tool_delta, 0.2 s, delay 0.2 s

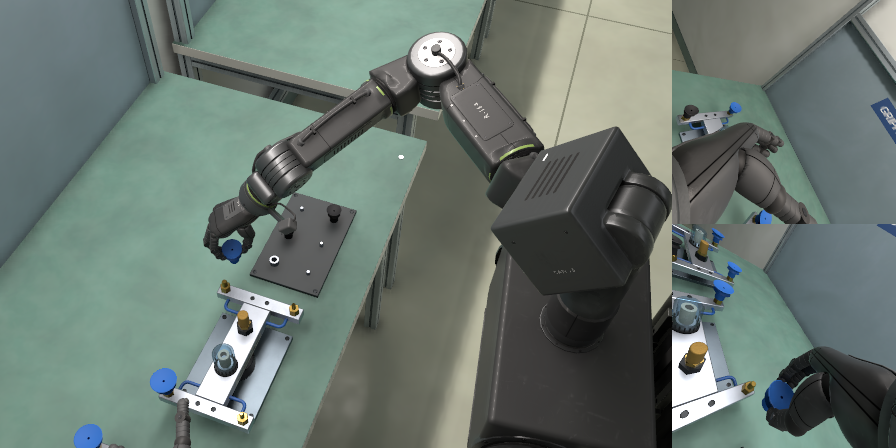R -171 984 698, -3 100 0, -98 -3 -21, 23, tips 12 20 104, 20 55 105, 5 56 105, -8 36 47, -18 35 42. L -214 807 311, -43 6 90, 81 -41 42, 81, tips 13 10 103, 18 -89 104, 3 -89 105, -11 -90 102, -24 -88 86. Base. Camera 1942, 1 79 61, 100 -1 0

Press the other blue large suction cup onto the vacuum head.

R526522515499500492486t500510498i499495499m500495498r500500500l500500500 L500500500500500500500 B500500500
